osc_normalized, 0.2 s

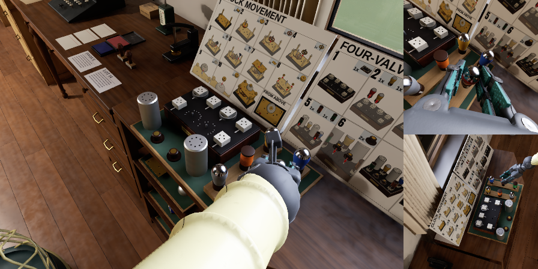R 872 -394 116, 63 39 -67, 52 -85 0, 35. Camera 553 -599 596, 37 58 -73, 84 -54 -1

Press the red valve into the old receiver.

[0.010, 0.078, 0.186, 0.004, 0.000, -0.079, 1.00]
